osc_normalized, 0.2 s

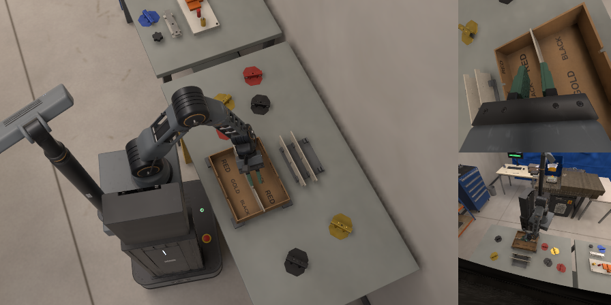R -36 -379 92, -75 -16 -65, -6 98 -18, 22. Base. Camera -542 -162 1613, 38 -8 -92, -18 -98 2

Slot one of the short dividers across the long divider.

[0.061, -0.093, 0.018, -0.234, -0.111, -0.441, 0.52, 0.000, 0.000, 0.000]
